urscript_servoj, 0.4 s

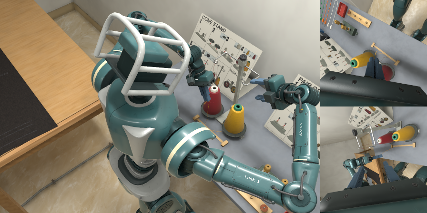R joints 86 69 -65 110 -45 71 -136, 409 -172 421, 4 82 -57, -2 -57 -82, 55. L joints 93 40 -96 123 -86 57 -82, 360 20 239, 0 -48 -88, -30 83 -46, 2. Torso joints 479. Base. Camera -283 -577 1271, 35 52 -78, 79 -61 -6
servoj([1.4972, 1.2090, -1.1294, 1.9176, -0.7884, 1.2315, -2.3726]) # right
rq_move(128) # right
servoj([1.6278, 0.7046, -1.6776, 2.1414, -1.4944, 0.9886, -1.4282]) # left
rq_move(251) # left
set_torso([0.479])
set_base([0.000, 0.000, 0.0000])

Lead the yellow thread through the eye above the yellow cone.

servoj([1.4938, 1.2092, -1.1300, 1.9125, -0.7885, 1.2330, -2.3798]) # right
servoj([1.7051, 0.5812, -1.5358, 1.9704, -1.2946, 1.1068, -1.8135]) # left
rq_move(242) # left
set_torso([0.480])
